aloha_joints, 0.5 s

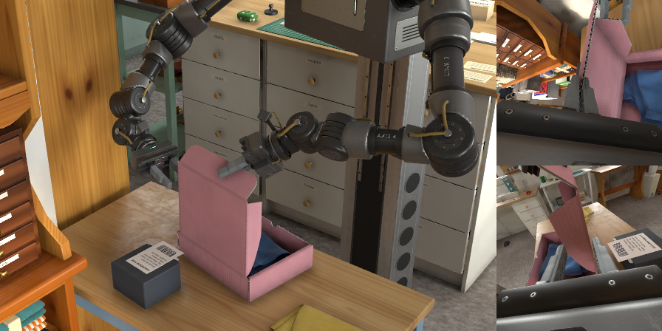R joints 49 28 -80 57 -33 49 26, 543 -95 194, -1 97 -26, 100 1 -1, 42. L joints 41 41 -74 115 -9 -38 -1, 528 83 283, 63 -58 -52, -65 -3 -76, 3. Torso joints 930. Base. Camera 1425 1277 1109, -55 -68 -47, -78 63 0
[0.713, 0.719, -1.296, 2.012, -0.165, -0.657, -0.017, 0.03, 0.858, 0.496, -1.402, 0.990, -0.568, 0.848, 0.459, 0.38, 0.930, 0.000, 0.000, 0.000]

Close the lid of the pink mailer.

[0.713, 0.719, -1.296, 2.011, -0.167, -0.655, -0.016, 0.78, 0.858, 0.496, -1.402, 0.990, -0.568, 0.849, 0.459, 0.38, 0.929, 0.000, 0.000, 0.000]
